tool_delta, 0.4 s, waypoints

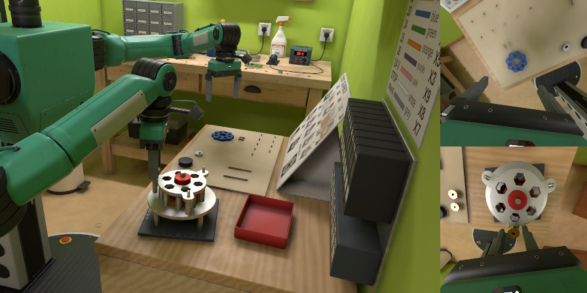R -125 384 721, -1 100 1, 5 1 -100, 37. L 30 348 1221, 0 100 0, -79 0 -61, 110. Camera 503, 2 41 91, 100 -6 0

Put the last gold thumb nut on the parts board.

R500500500501499559499 L500500500
